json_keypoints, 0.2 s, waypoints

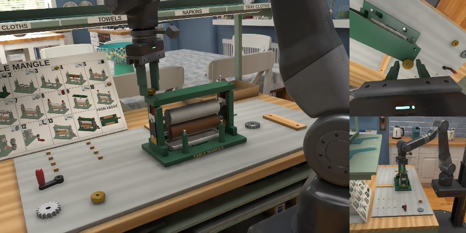R 532 141 982, 0 0 -100, -54 84 0, 45. Base. Camera -240 480 1184, 84 -44 -32, -49 -87 -7
{"arm": {"points": [531.8, 141.1, 1102.4, 549.2, 112.9, 982.5, 514.0, 168.2, 982.3]}, "base": [0.0, 0.0, 0.000]}

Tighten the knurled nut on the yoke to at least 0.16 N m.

{"arm": {"points": [531.1, 140.4, 1102.7, 555.1, 117.6, 982.8, 506.8, 161.9, 982.6]}, "base": [0.0, -0.2, 0.000]}
